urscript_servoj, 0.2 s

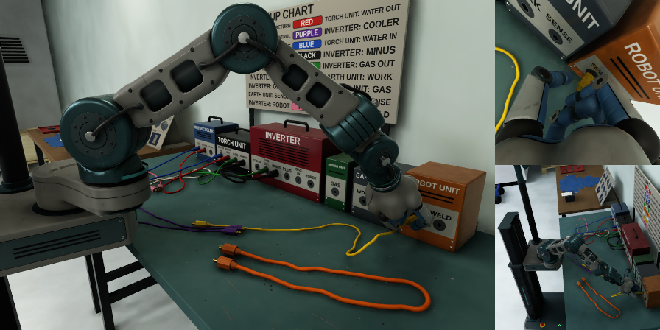R joints 64 -34 53 85 -25 9 61, 705 -310 58, 64 12 -76, 19 -98 0, 26, tips 0 -23 158, -13 0 128, 0 22 157, 23 0 97. Torso joints 593. Base. Camera 88 -726 391, 45 85 -28, 88 -47 -2
servoj([1.1161, -0.6011, 0.9166, 1.4759, -0.4412, 0.1487, 1.0651])
rq_move(213)
set_thumb([0.000, -0.023, 0.158])
set_index([-0.013, 0.000, 0.128])
set_middle([0.000, 0.022, 0.157])
set_ring([0.023, 0.000, 0.097])
set_torso([0.593])
set_base([0.000, 0.000, 0.0000])

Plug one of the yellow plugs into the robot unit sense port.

servoj([1.1255, -0.6088, 0.9185, 1.4914, -0.4486, 0.1179, 1.0565])
rq_move(214)
set_index([-0.014, 0.000, 0.127])
set_ring([0.024, 0.000, 0.099])
set_base([0.000, 0.000, 0.0002])
